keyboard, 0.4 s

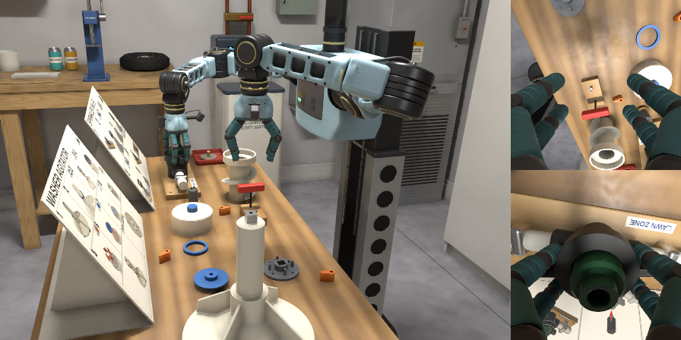R -233 480 1337, -1 100 0, 43 0 -90, 63, tips 19 -38 131, 19 41 131, -19 40 131, -19 -38 131. L 2 339 967, 0 100 1, -100 0 -2, 59, tips 19 38 131, 19 -38 131, -19 -38 131, -19 38 131. Base. Camera 568, 1 37 93, 100 -2 0

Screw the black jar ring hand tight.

R> w1 e19 x15
